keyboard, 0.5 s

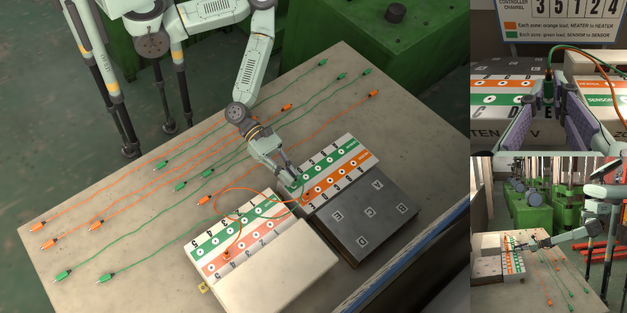R 166 919 488, 60 11 -79, -80 0 -60, 13. Base. Camera 1009, 1 86 52, 100 -1 0

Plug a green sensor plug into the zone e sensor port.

> f9 s1 i1 x13
